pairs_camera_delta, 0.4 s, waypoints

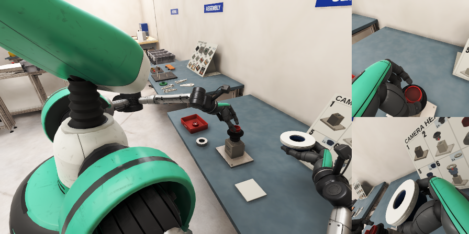R 377 95 608, -39 -25 88, 92 -20 35, 68, tips 17 13 125, 25 89 126, 4 103 125, -12 103 122, -28 101 104. L 248 33 792, 58 80 14, -44 45 -77, 26, tips 14 -18 124, 15 -74 126, 7 -45 63, -10 -42 57, -22 -41 51. Base. Camera 596, -8 -87 -49

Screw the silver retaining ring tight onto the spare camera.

R: position x=+0 y=+0 z=+0 grip=-15 thumb thumb_x=+4 thumb_y=+30 thumb_z=-6 index index_x=-2 index_y=-24 index_z=-1 middle middle_x=+0 middle_y=+0 middle_z=+0 ring ring_x=+0 ring_y=+0 ring_z=+0 little little_x=+0 little_y=+2 little_z=+0 | L: position x=-44 y=-32 z=+19 rotation rx=+5.9 ry=+1.1 rz=+8.3 grip=+25 thumb thumb_x=+1 thumb_y=+17 thumb_z=+0 index index_x=+0 index_y=-18 index_z=+0 middle middle_x=+0 middle_y=+1 middle_z=+9 ring ring_x=+0 ring_y=+1 ring_z=+6 little little_x=+0 little_y=+2 little_z=+5 | base forward=+0 left=+0 turn_left=+0.0
